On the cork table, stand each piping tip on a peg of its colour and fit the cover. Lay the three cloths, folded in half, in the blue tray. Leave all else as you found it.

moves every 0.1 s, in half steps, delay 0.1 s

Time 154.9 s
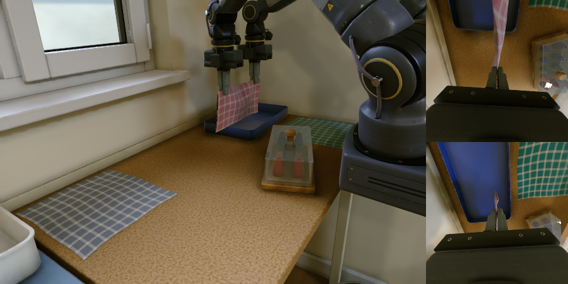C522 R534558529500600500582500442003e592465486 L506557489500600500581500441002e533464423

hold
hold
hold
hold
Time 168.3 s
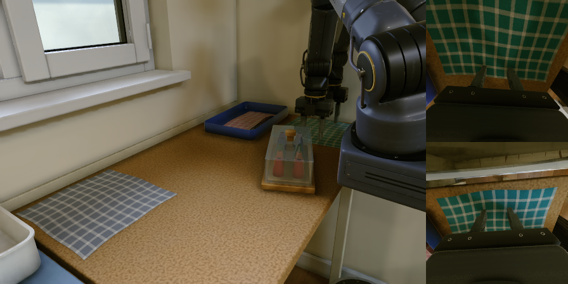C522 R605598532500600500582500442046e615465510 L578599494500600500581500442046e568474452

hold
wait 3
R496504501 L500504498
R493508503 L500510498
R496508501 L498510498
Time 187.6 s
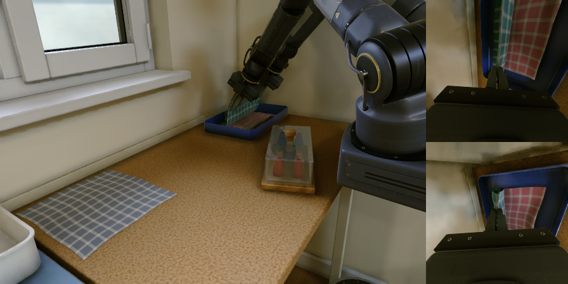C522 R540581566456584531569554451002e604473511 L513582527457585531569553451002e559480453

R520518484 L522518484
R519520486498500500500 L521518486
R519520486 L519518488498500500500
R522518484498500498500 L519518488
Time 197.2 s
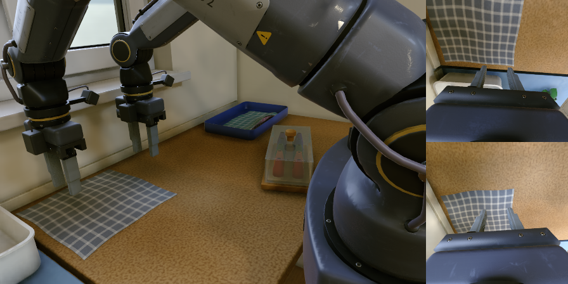C522 R456575419500600500581500442046e519476395 L427574379500600500581500441046e475476332

R470532518 L471534518500498500500
R467534520 L473534521
R467534521 L475534523
R471536522 L477538522
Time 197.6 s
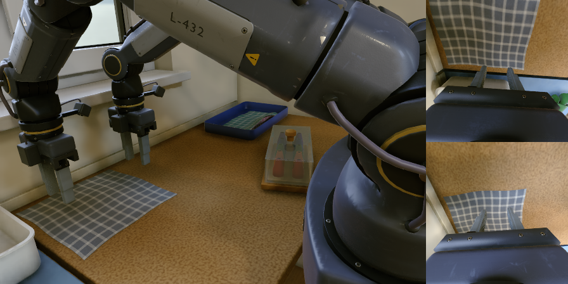C522 R449582423500600500581500442046e514485399 L420582384501600500581499442046e471485337

R476538517 L480540518
R485540513 L483542511
R489540512 L489544504
R496538509 L494542501
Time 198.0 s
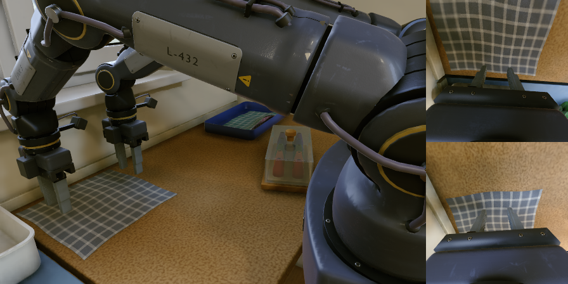C522 R443590427500600500581500442046e510496403 L415590387501600500581499442046e468495341

R499534504 L498536502
R502526500 L501526504
R502518498 L502518502
hold
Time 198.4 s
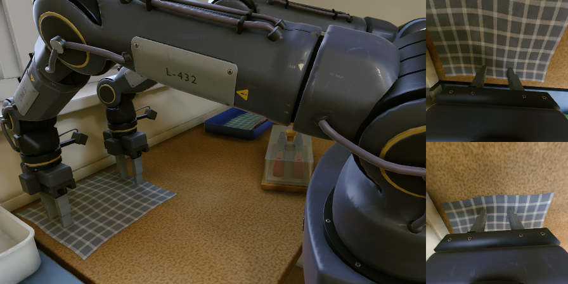C522 R442598428500600500581500442046e508502405 L414598388501600500581500442046e467502343

hold
R504498501 L502498500
hold
R502500500
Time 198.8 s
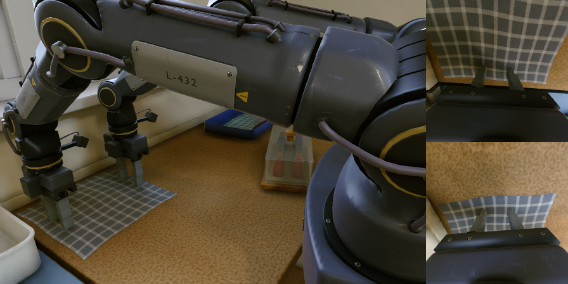C522 R442599428500600500581500442046e508502405 L414599388500600500581500442046e467503343

R502506500 L500502500
R502512502 L500508502
R500512502 L500510502
R500508500 L502508502
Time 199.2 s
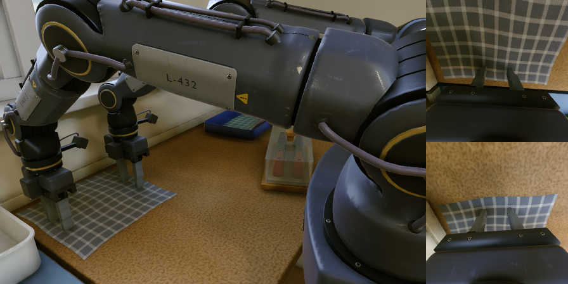C522 R442600428500600500581500442046e508503405 L414600388500600500581500442046e467504344

R502506500 L502508500
hold
L502506500
R502506500500500500493 L502506500500500500493
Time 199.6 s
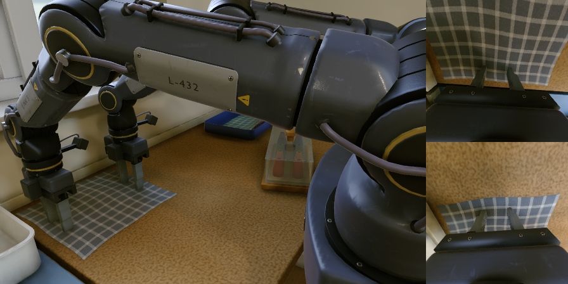C522 R442601428500600500581500442046e507504405 L414601388500600500581500442046e467505344

hold
L502504500
hold
R504504499500500500492 L504504499500500500493
hold
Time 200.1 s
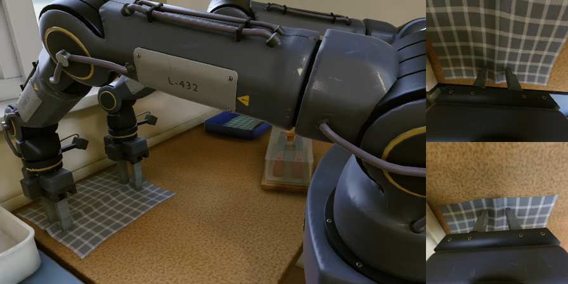C522 R442601428500600500581500442040e507504406 L413601388500600500581500442039e467505344

hold
hold
R502506498500500500494 L504504499500500500493
hold
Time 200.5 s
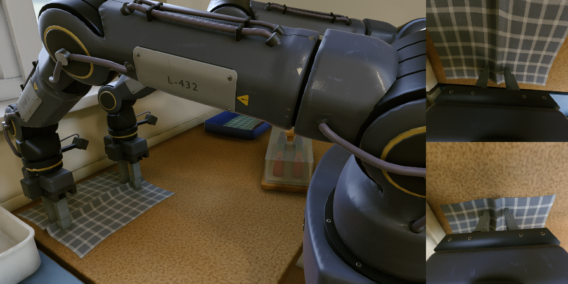C522 R442601428500600500581500442027e507504405 L414601388500600500581500442027e467504344

R504504501500500500492 L502506498500500500493
hold
hold
R504506501
R504506501500500500494 L504504499500500500493
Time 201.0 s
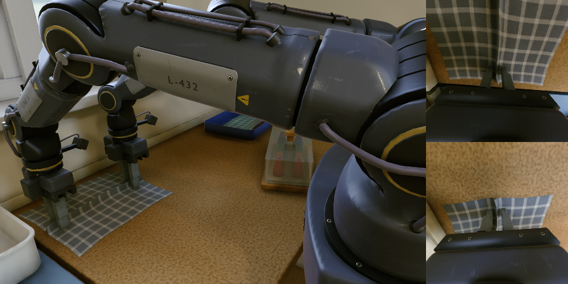C522 R442601428500600500581500442019e507504405 L414601388500600500581500442020e467504344

hold
R504506501500500500494 L502506498500500500495
hold
L504506499500500500497
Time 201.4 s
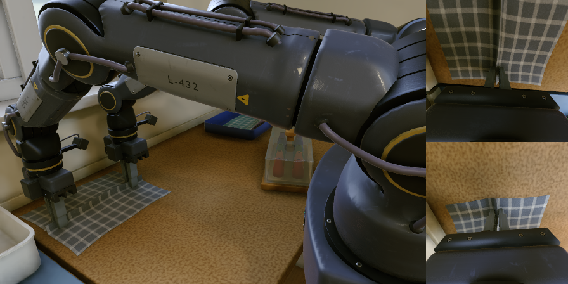C522 R442601428500600500581500442007e507504405 L414601388500600500581500442008e467504344

hold
R504504501 L504504499500500498506
hold
L504506499
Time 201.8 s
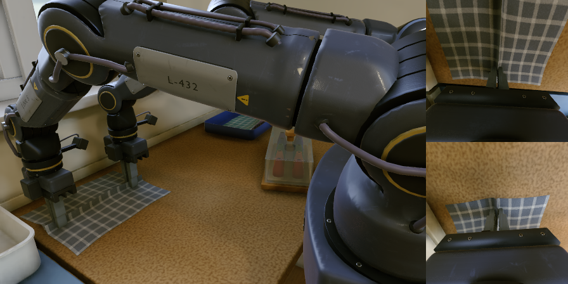C522 R442601428500600500581500442007e507504405 L414601388500600500582500442003e467504344

R504506499
R502498500 L502498500
hold
hold
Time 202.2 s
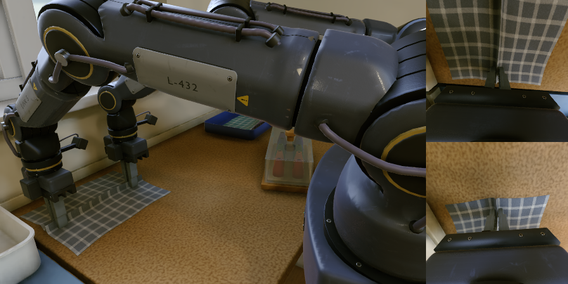C522 R442601428500600500581500442006e507504405 L413601388500600500582500442007e467504344

hold
hold
R502498500500500500495 L502498498500500500495
hold
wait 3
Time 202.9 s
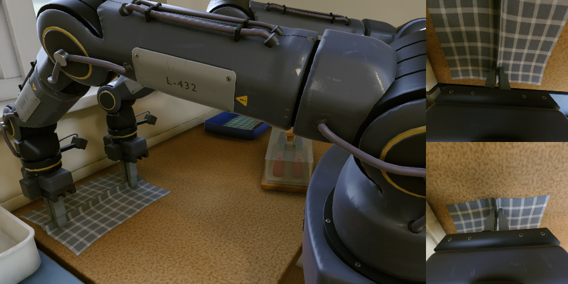C522 R442601428500600500581500442006e507504405 L413601388501600500582500442007e467504344

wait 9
L504498499
L505498497
hold
hold
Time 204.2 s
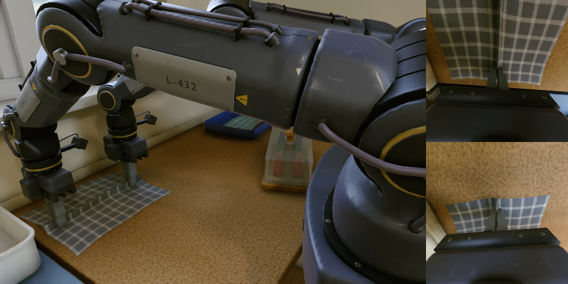C522 R442601428500600500581500442002e507504405 L414601388501600500582500442002e467504344

R502498498
R504492499 L504492501
R504484499 L504484499
R506470499 L504470499
R507460497 L505458497
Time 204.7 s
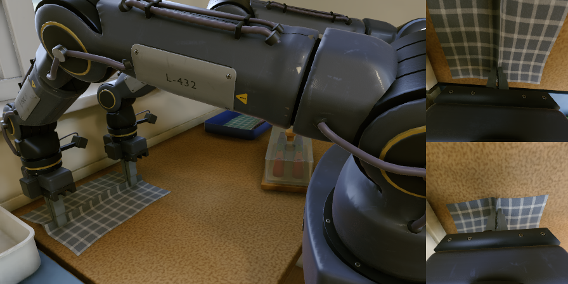C522 R442599428500600500581500442002e508503405 L414599388501600500582500442002e467503343

R507448497 L507446497
R505440497 L509440498500500502500
R509436496 L509434498
R513438497 L509436496
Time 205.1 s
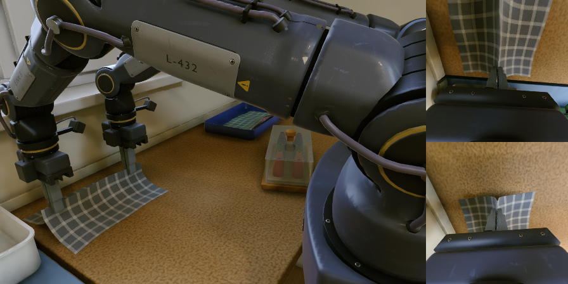C522 R443589428500600500581500442002e510496404 L415589388500600500582500442002e468495341

R511434496 L510434494
R511438496 L511438494
R511438494 L510438494
R514438493 L510440494
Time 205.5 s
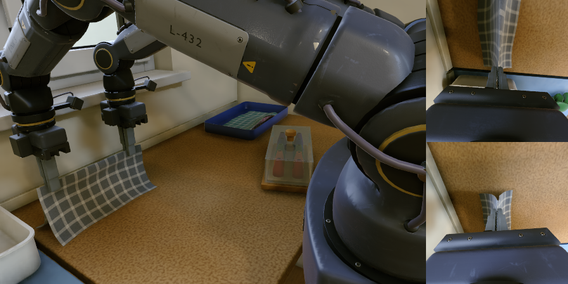C522 R444577427500600500581500442002e513487403 L416576387500600500582500442002e471486339

R514436493 L511440494
R515440495500500500500 L515444495
R518448502 L518448502
R521458509 L525456505
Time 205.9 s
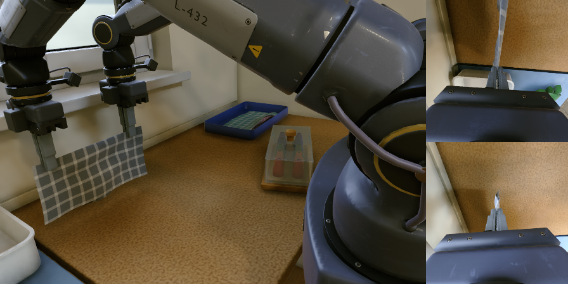C522 R447564426500600500581500442002e517479401 L418564386500600500582500442002e474479336

R523468517500494500500 L534466511500492500500
R525474526500486500500 L544478516500486500500
R527482535500482500500 L553486522500482500500
R530490543500480500500 L559494529500482500500
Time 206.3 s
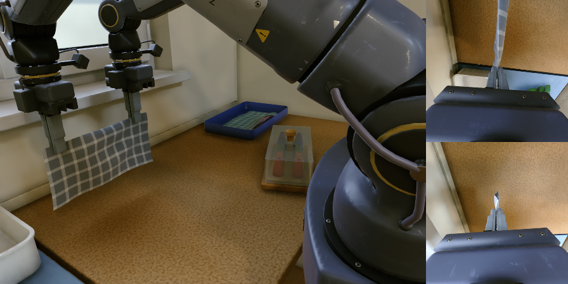C522 R451557429500600500584500445002e521473402 L424557388500600500584500446002e478473335

R533498548500482500500 L561498531500482500500
R535500548500482500500 L560500533500482498500
R530500541500484500500 L553500528500484498500
R525498536500486500500 L548500525500486500500
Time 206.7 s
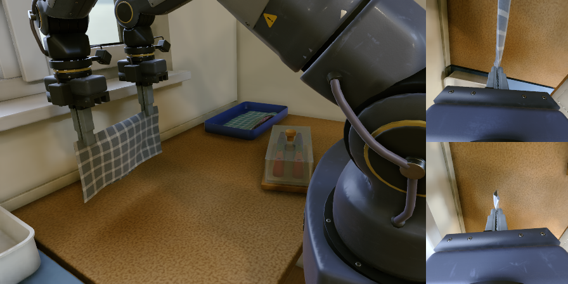C522 R457556438500600500590500457002e524469408 L436557394500600500590500457002e483468338

R519500527500490500500 L537498518500490500500
R514500519500492500500 L528496512500492500500
L513496505
R503498503
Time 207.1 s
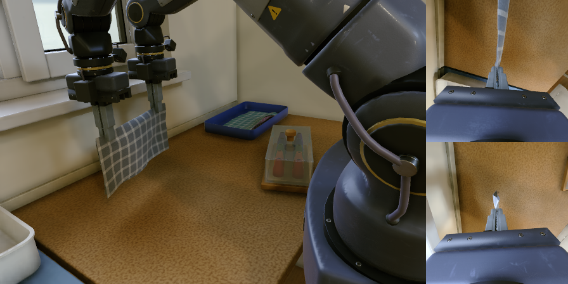C522 R461556444500600500593500464002e526467412 L443557398500600500593500464002e486466340

hold
hold
hold
hold
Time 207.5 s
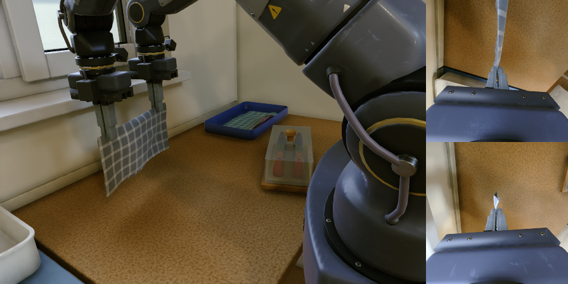C522 R461556445500600500594500465002e526467412 L444557398500600500594500466002e487466340

hold
hold
hold
hold
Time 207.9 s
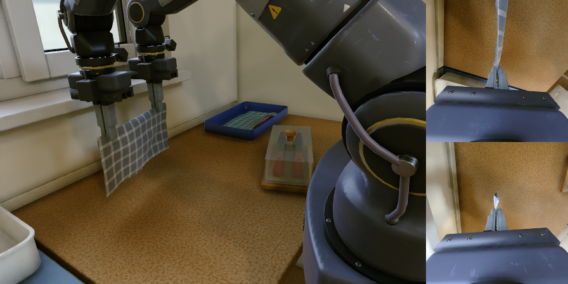C522 R461556445500600500594500465002e526467412 L444557398500600500594500465002e487466340

hold
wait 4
B500496498
B500487493
B500475487
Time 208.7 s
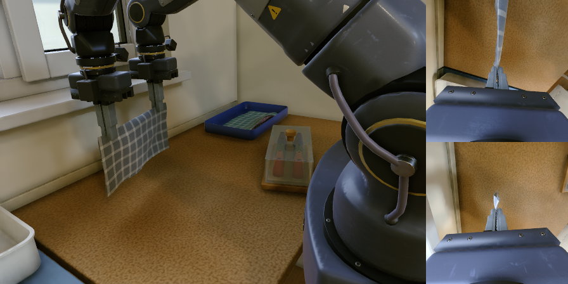C522 R462556445500600500594500465002e527467412 L445557399500600500594500465002e487466341

B500463482
B499452477
B499443472
B499437468
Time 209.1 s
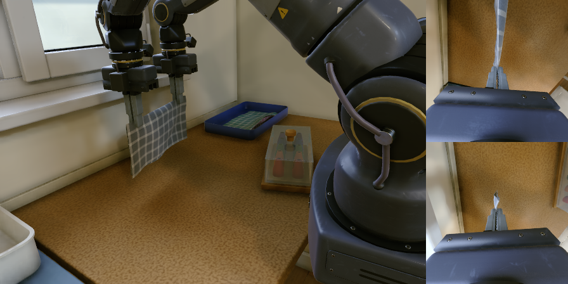C522 R475556467500600500591500459002e536467427 L456557421500600500592500460002e493466357

R502498498 B499433466
B498431465
L502498498 B498431465
B498435467
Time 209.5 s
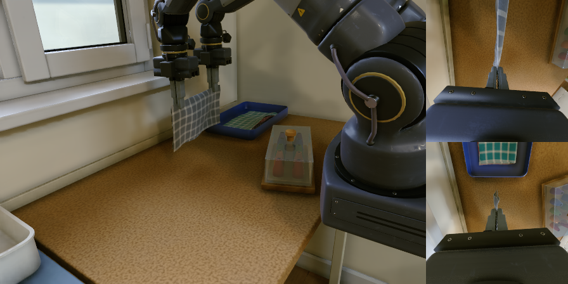C522 R501556500500600500587500451002e558467454 L477557457500600500587500451002e508466389

B499441470
B499449474
B499458479
B499468484
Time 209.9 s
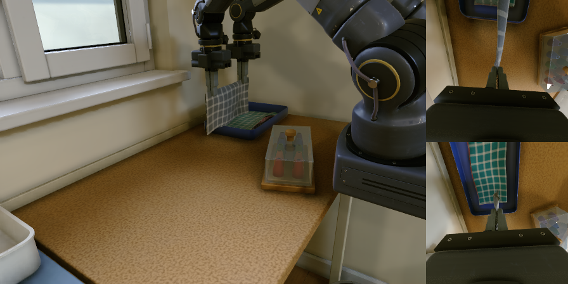C522 R526556527500600500583500444002e579467477 L499557486500600500583500444002e524465417

B500480490
hold
hold
hold
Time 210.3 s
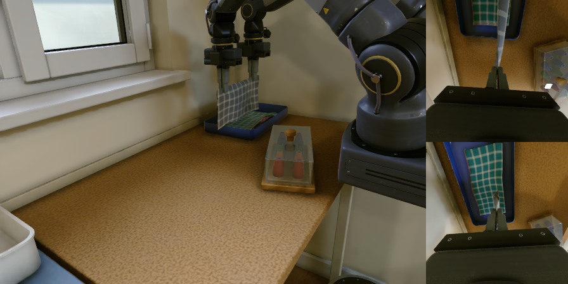C522 R533556534500600500581500442002e588467485 L505557494500600500582500442002e531466427

hold
hold
hold
hold
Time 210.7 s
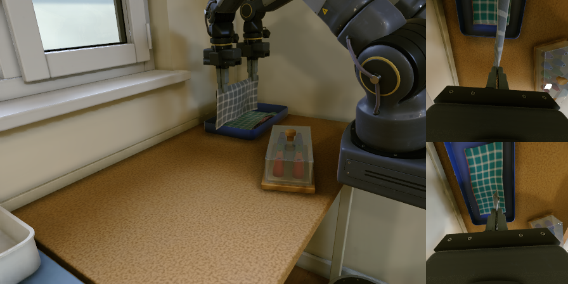C522 R533556534500600500581500442002e588467485 L505557494500600500582500442002e530466426

hold
hold
hold
hold
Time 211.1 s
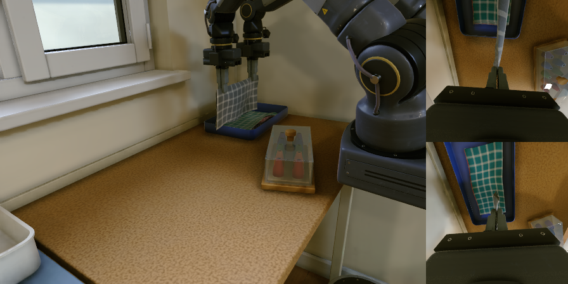C522 R533556534500600500581500442002e588467485 L505557494500600500582500442002e530466426

hold
hold
hold
R503498507502500502500 L503498507502500502500
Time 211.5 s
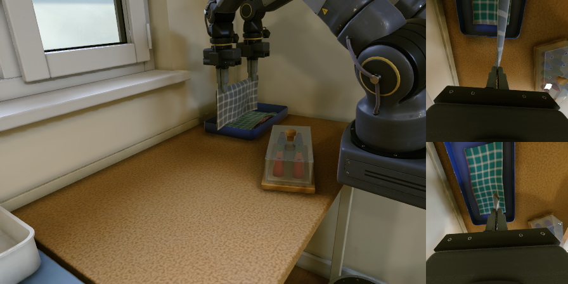C522 R533556534500600500581500442002e587467485 L505557494500600500582500442002e530466426

R505498515503500505500 L504498517503500505500
R507500526507500508500 L506498528507500508500
R507500536508500510500 L507498534508500512500
R506498548509500514500 L505498544509500514500
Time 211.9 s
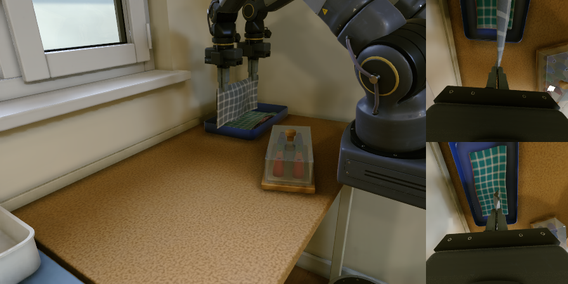C522 R533557538496600503581505442002e588467486 L505557498496600503582505442002e531466428

R506498557511500517500 L505498552511500517500
R508496559513500517500 L506498557513502517500
R508494559513500517500 L510500557513502517500
R508496559513500517500 L508498557513500517500
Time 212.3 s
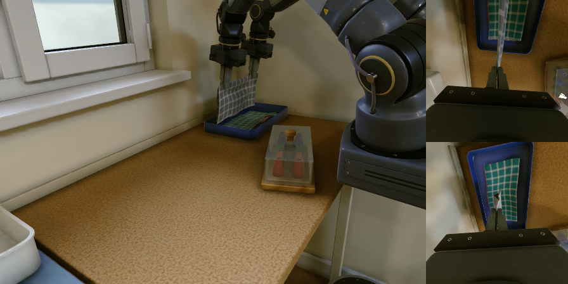C522 R534556549485598510580518443002e592466490 L506557509485598511580518443002e536467433

R506500559513500517500 L508498559513500517500
R506498557513500517500 L508498559512500519500
R507496555513500517500 L509498555512500519500
R505500552513500517500 L507500551515500517500
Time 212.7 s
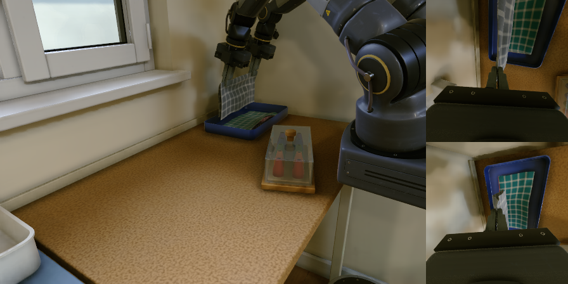C522 R536556562473595519577532445002e596465496 L508557522473594519577533445002e541469440

R500506549513500517500 L500504547513500517500
R489514541513500517500 L491514541511500515500
R483522533511500515500 L480520535511500515500
R478526524510500512500 L478524526512500513500
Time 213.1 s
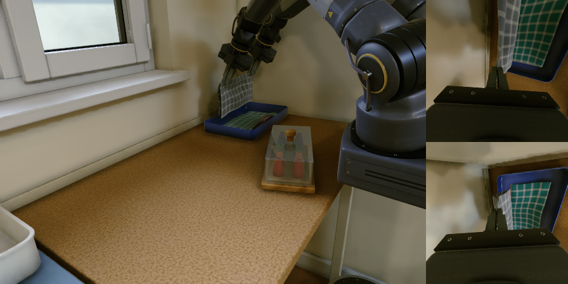C522 R535558572463589527572546449002e599467502 L507559531463589526572546448002e547473446

R478524518508500512500 L480524518508500512500
R483518511506500510500 L483518511506500510500
R490512508505500507500 L487514505
R494506501503500503500 L494506501503502503500
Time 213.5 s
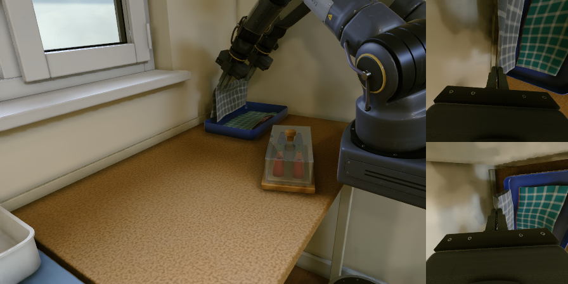C522 R531563576456585531569553451002e599471506 L503564536456584531569554451002e549477450

L497502497
hold
hold
hold
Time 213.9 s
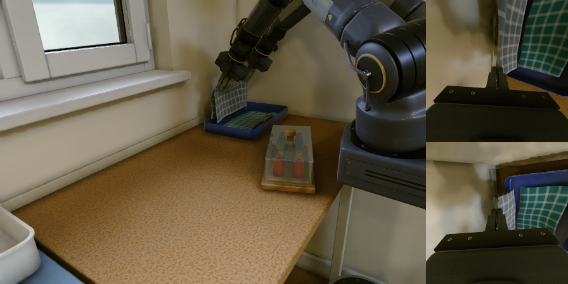C522 R530564576456584532568554451002e598472507 L502564536456584532568555451002e549478451

hold
hold
R499496496 L498498498500498500500
hold
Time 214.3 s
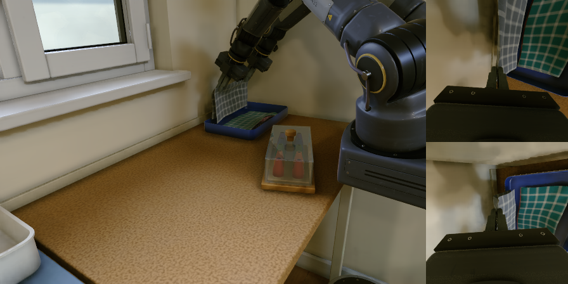C522 R530564576456584532568554451002e598472507 L502564536456584532568555451002e549478451

hold
L501498496
hold
hold
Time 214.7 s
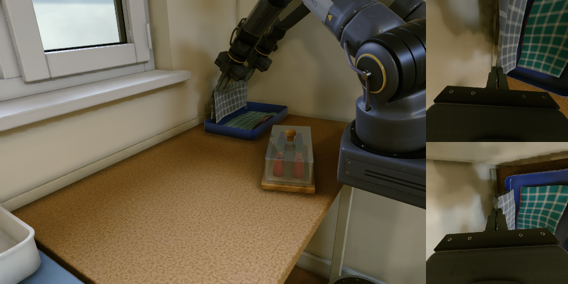C522 R530564576456584532568554451002e598472506 L502564536456584532568555451002e549478451

hold
hold
hold
hold
